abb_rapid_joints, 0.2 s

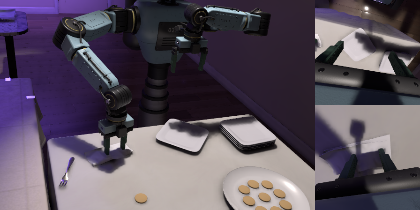R joints 97 49 -123 84 99 -64 17, 493 -351 14, -1 0 -100, -25 97 1, 53. L joints 104 9 -84 99 105 -96 91, 355 -37 244, 0 0 -100, 0 100 0, 110. Torso joints 186. Camera 1390 -621 737, -79 37 -49, 36 93 11
T_ROB_R: MoveAbsJ [97.5,49.2,-122.6,83.9,99.0,-64.2,16.5], vmax, fine, tool0;
T_ROB_R: g_MoveTo 53.2;
T_ROB_L: MoveAbsJ [103.7,8.8,-83.8,98.6,104.7,-96.1,91.4], vmax, fine, tool0;
T_ROB_L: g_MoveTo 110.0;
Set_torso [185.7];

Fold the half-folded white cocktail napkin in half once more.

T_ROB_R: MoveAbsJ [97.0,48.8,-122.6,84.0,99.1,-64.1,17.0], vmax, fine, tool0;
T_ROB_R: g_MoveTo 56.1;
T_ROB_L: MoveAbsJ [103.7,8.7,-83.8,98.4,104.7,-96.1,91.3], vmax, fine, tool0;
